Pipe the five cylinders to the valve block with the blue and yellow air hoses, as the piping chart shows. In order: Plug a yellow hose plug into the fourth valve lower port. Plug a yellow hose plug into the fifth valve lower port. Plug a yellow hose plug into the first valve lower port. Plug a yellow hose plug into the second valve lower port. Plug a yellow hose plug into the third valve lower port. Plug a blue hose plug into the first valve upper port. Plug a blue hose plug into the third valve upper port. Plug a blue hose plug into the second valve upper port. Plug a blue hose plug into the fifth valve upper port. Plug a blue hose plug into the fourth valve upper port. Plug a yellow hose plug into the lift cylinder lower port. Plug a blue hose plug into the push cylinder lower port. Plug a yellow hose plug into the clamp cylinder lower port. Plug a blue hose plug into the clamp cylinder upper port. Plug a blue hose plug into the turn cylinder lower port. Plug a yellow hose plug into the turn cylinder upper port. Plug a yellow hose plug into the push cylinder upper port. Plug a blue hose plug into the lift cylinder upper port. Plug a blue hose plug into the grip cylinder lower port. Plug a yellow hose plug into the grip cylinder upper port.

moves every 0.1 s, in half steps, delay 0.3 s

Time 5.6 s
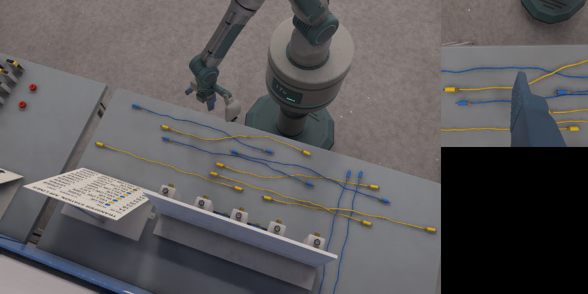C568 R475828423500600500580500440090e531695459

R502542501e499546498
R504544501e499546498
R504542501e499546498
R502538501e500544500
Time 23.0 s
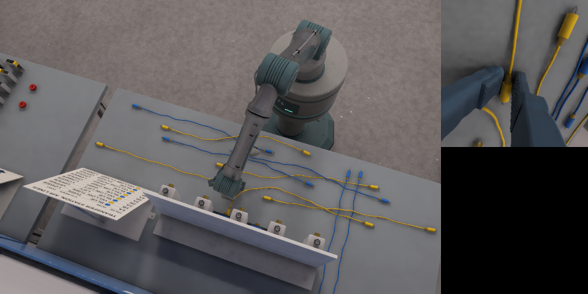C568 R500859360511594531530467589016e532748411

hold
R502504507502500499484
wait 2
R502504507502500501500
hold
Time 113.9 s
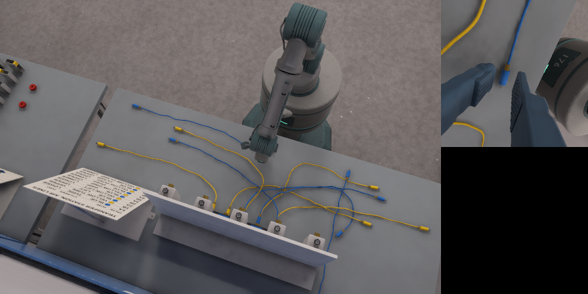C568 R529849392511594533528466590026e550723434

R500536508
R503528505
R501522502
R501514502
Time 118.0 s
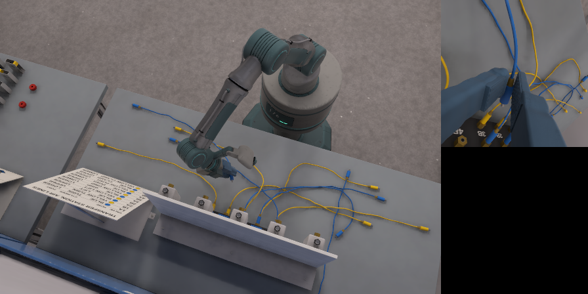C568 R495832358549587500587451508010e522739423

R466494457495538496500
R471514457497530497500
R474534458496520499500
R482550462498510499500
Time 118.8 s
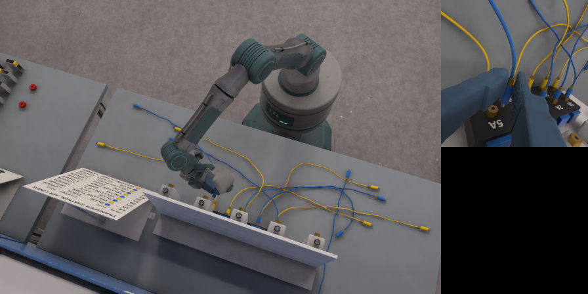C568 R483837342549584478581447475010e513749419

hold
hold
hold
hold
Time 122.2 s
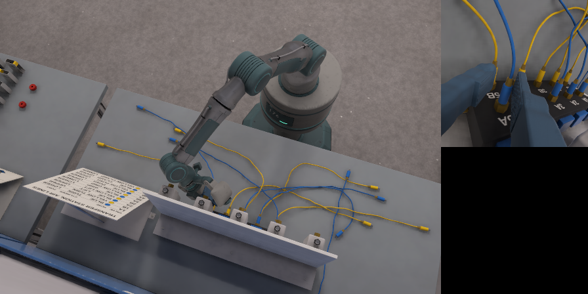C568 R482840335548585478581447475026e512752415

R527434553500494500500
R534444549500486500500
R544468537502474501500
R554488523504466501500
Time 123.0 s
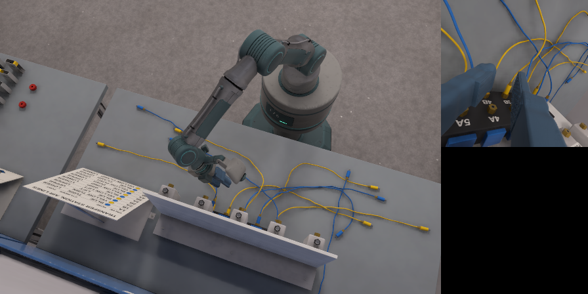C568 R495827349550586489586449493026e522739423

R559506512501458502500
R559504512501458502500
R559506512501458502500
R559506512501458502500
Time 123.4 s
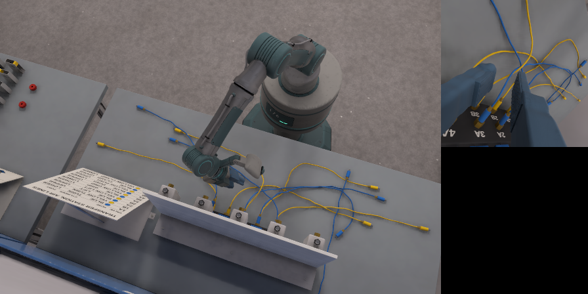C568 R506829351550587504585451518026e527738420

R557506510499460502500
R555504511499460502500
R554504513499458502500
R555506511499458502500
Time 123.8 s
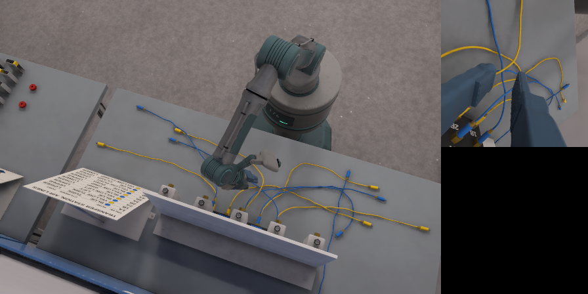C568 R518830353545588518577452542026e534737417

R557506512499458502500
R556506514499460504500
R556504514499460504500
R555506511499458502500
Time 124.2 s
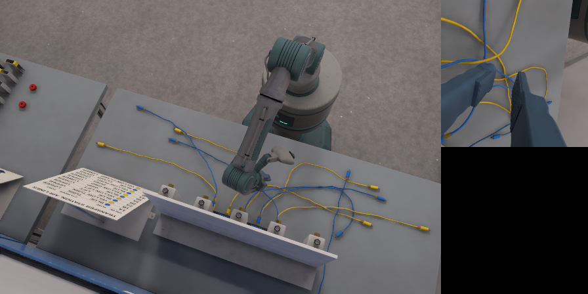C568 R529832355536588530563453563026e541736415

R553504511498458501500
R551504510498458501500
R553504511498460501500
R554506509498460501500
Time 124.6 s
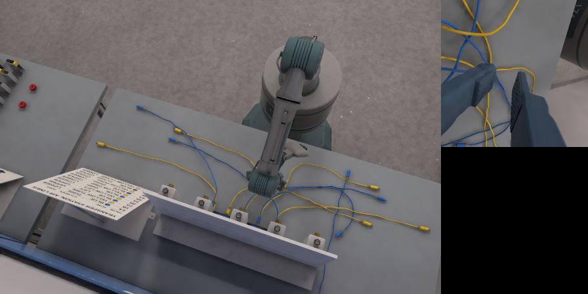C568 R540834356525589538543455579026e549734414

R554506509498460501500
R554504509498458501500
R554504509498458501500
R554502507498458501500
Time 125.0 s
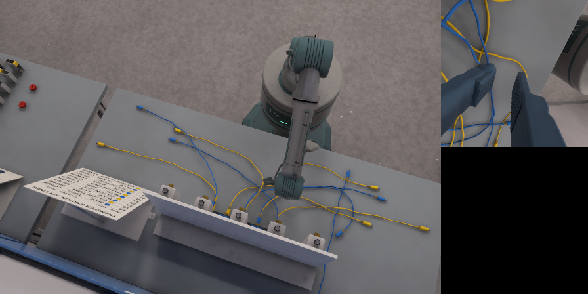C568 R551835358512590541519457588026e557733415

R554502509498460499500
R554504507496460499500
R554504507496460499500
R556504507496458501500
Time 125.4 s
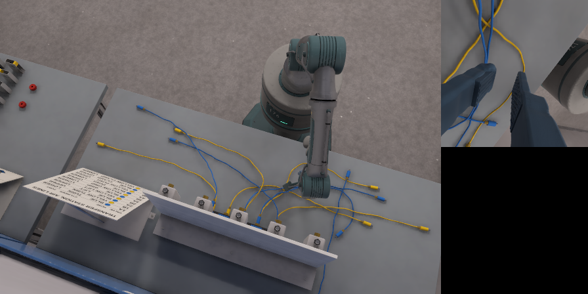C568 R562836359499591542493458591026e565732415

R557504505498458499500
R556506507498458499500
R554506507498460499500
R554504507496460499500
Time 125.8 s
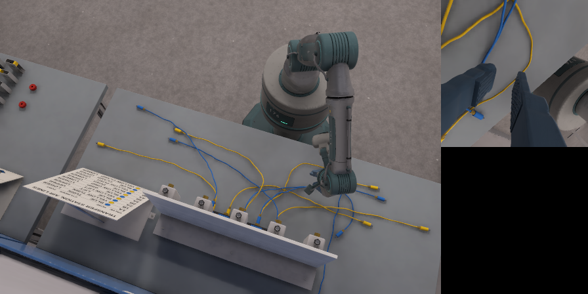C568 R573837360487592537468461586026e573730417

R555504505496460499500
R554506507497458497500
R556506507497458497500
R556504507497460497500
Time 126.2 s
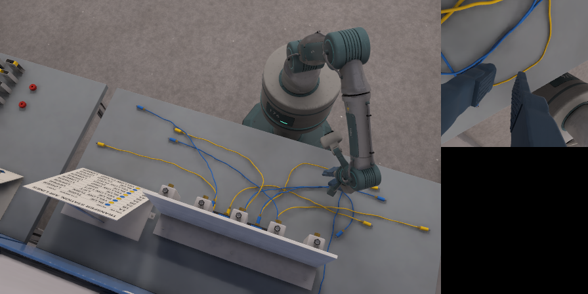C568 R584839360478592531444462574026e580730419

R556502507496460499500
R554504507497460497500
R550510506499462498500
R544518506499468498500
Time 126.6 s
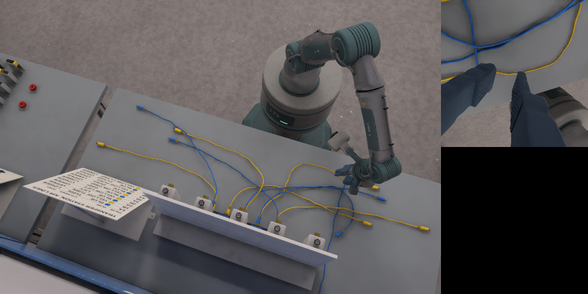C568 R595841361471593522425464556026e586729422

R529532506498478499500
R515540504498488499500
R505530504
hold
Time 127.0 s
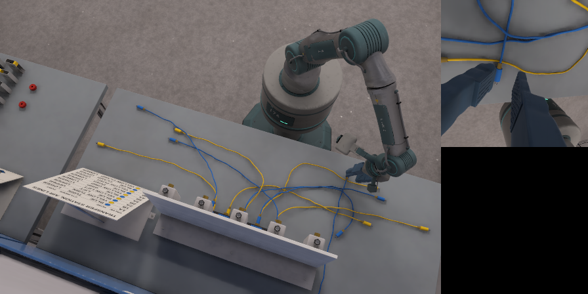C568 R604844362468594514414465538026e591730423

hold
hold
hold
hold
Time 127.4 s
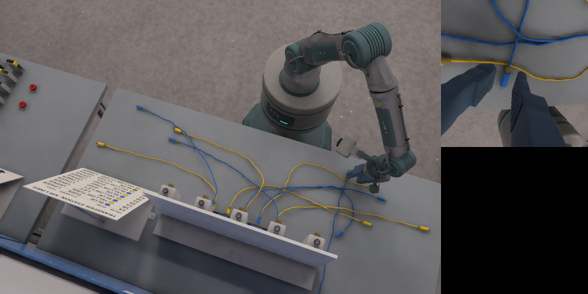C568 R605849362468594513414465536026e592731422

hold
R497496503
hold
hold
R499498502
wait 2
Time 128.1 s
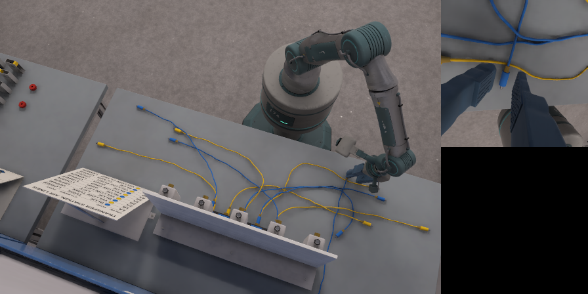C568 R605848362468594513414465536026e592731422

R499504518500500500491
R501512535
R501520540
R500524531
R500528516
R500530508
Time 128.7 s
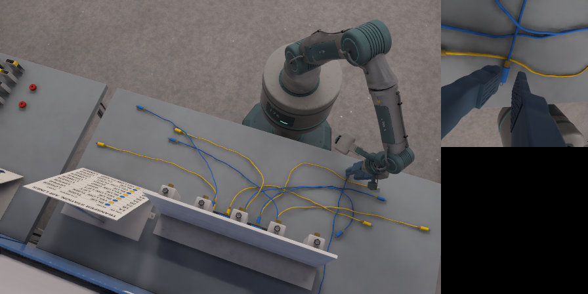C568 R605851367468594513413465536017e592730424

R499528502
R498524499
R494514490
R491506481
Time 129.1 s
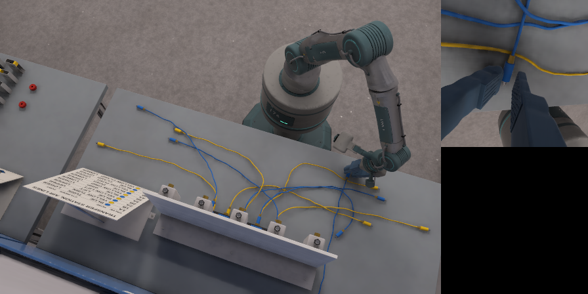C568 R605857369468594514414465536017e594732422

R485504471
R481506470498500499500
R485506479
hold
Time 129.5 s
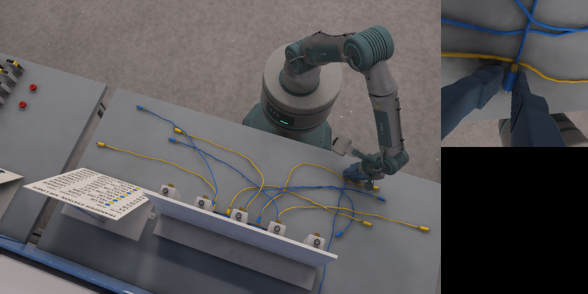C568 R604859366469594513413466536017e594733419

hold
hold
hold
hold
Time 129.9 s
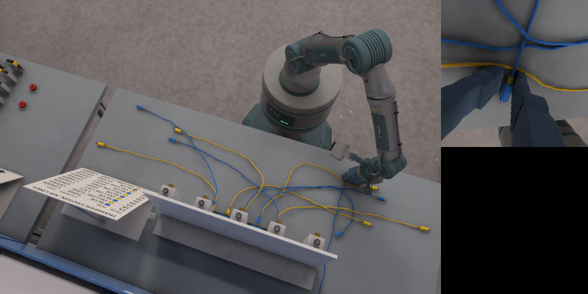C568 R603859363470594513413467536016e593734418

hold
hold
R494504500501502502484
hold
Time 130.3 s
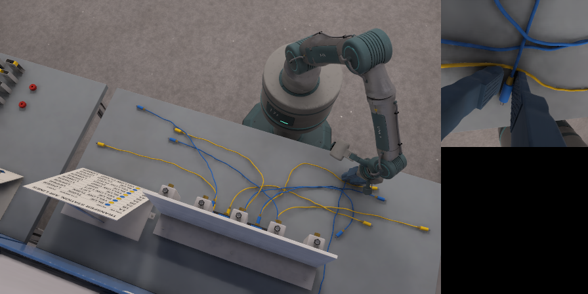C568 R603859363469594513413467536016e593734418

hold
R495504503499500502500
hold
hold
R500486506
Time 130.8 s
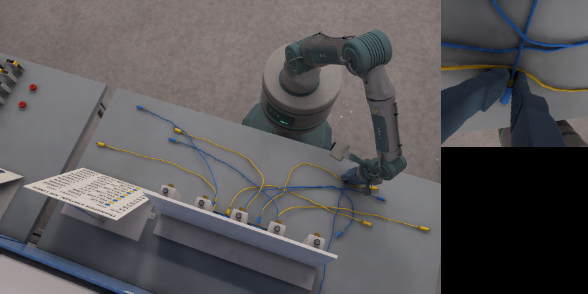C568 R602859362469594513413466536009e593734418

R503454511
R512426518
R520414526
R520434524
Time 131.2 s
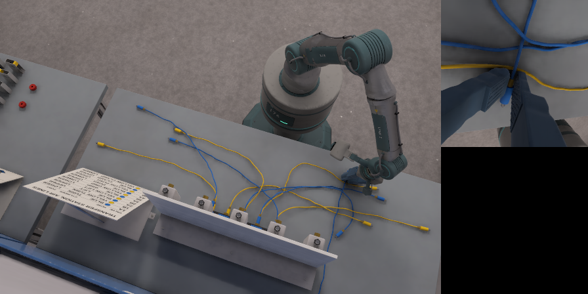C568 R603856363468594513413466536009e593733420

R513464514
hold
hold
hold
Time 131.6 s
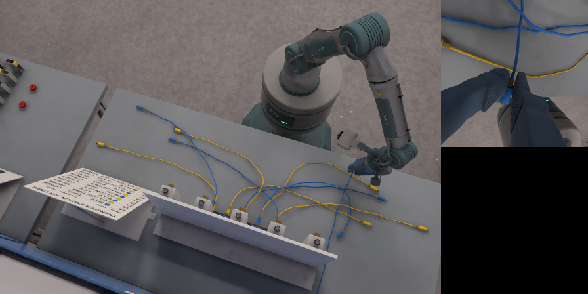C568 R606843367468594513413466536009e591728427

hold
hold
R521480522500510500500
R544460543501520498500
R564440561499528498500
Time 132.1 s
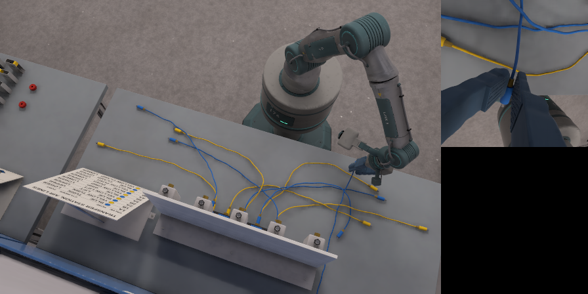C568 R606844367468594513413466536009e591728427

R569436565499532498500
R573430566501534496500
R573428566501534496500
R574430568501534496500
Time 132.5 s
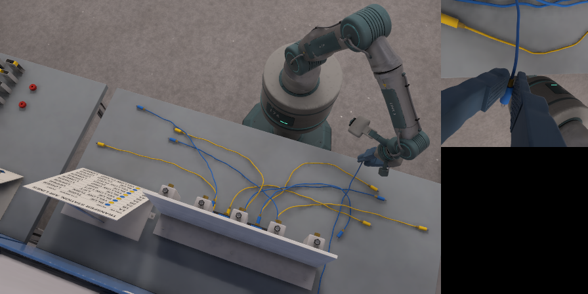C568 R617834377472594517420467551009e592724435

R576432569501534496500
R576430569501534496500
R572426570501536496500
R572426570501536496500
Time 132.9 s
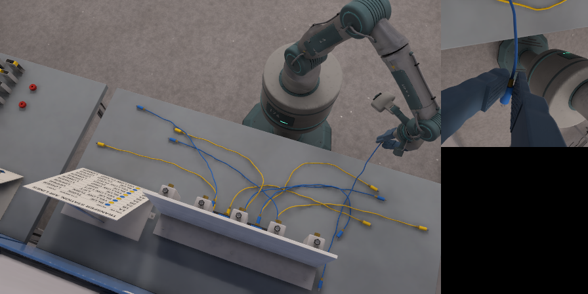C568 R632821389478595522434469568009e592721443

R572428570501534498500
R572430570501534498500
R570428569499534498500
R570428569499534496500
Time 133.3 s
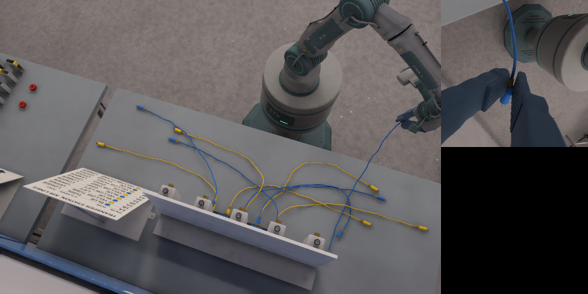C568 R646807403485595526451470582009e591719450

R572430568499534496500
R571434565499536498500
R564440559501536498500
R530456540501534496500
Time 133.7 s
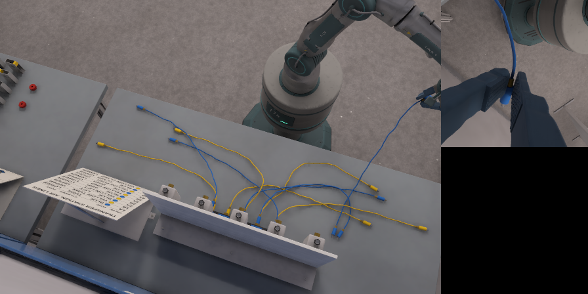C568 R660793416493596527471472592009e591718455

R492476514499534496500
R444500484499534498500
R413516463498534499500
R397524451498534499500
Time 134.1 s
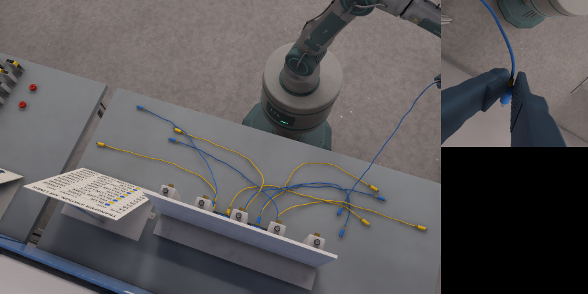C568 R668784424500596527494473596009e589717459

R396524448496534501500
R397524451496534501500
R399526453495534503500
R397526453495534503500
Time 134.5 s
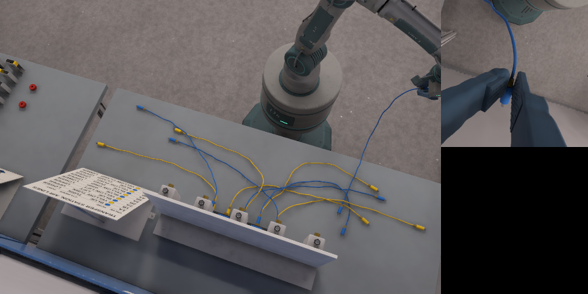C568 R649788415508596526516473595009e577714464

R395526452495534503500
R396526450495532503500
R396526450495532503500
R396526448497534503500
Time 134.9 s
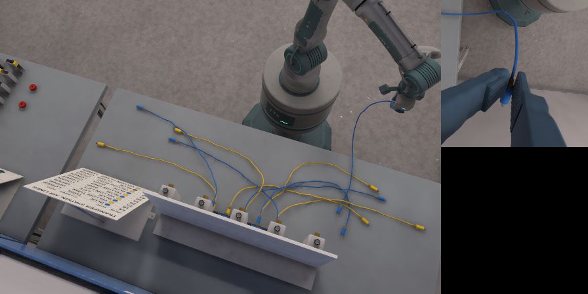C568 R629794406514597521539475589009e569713470

R394526448497534503500
R396528448497534503500
R398528449496534505500
R400528449496534505500
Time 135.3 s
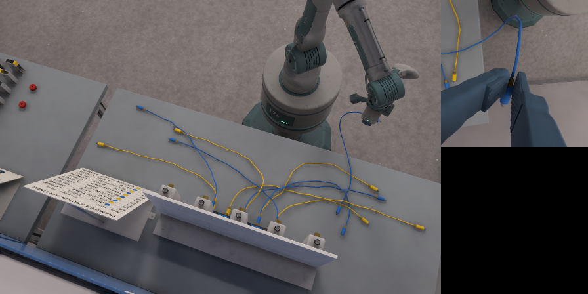C568 R608799395518597517558476578009e568713472

R400528449496534505500
R397526451497534503500
R396526450496534505500
R394524450496534505500
